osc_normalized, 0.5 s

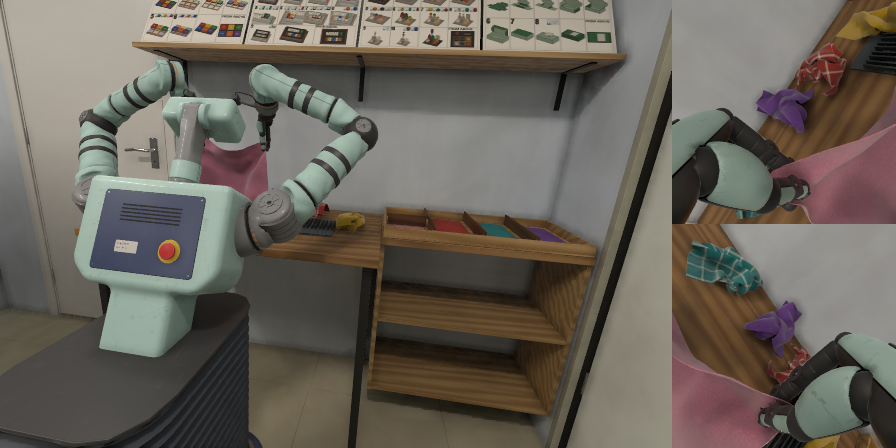R 423 -96 1101, 0 0 -100, 96 27 0, 0, tips 14 34 105, 18 41 105, 3 38 105. L 419 100 1102, -1 0 -100, -97 25 1, 0, tips 16 -36 105, 18 -44 106, 4 -33 102. Base. Camera -557 -471 1158, 95 14 -27, 16 -99 6

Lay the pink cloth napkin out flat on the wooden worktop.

[0.099, -0.017, -0.229, -0.004, 0.002, -0.070, 1.00, 0.000, 0.000, 0.000, 0.000, 0.000, 0.000, 0.000, 0.000, 0.000, 0.104, 0.031, -0.232, 0.000, 0.003, 0.055, 1.00, 0.000, 0.000, 0.000, 0.000, 0.000, 0.000, 0.000, 0.000, 0.000, 0.000, 0.000, 0.000]
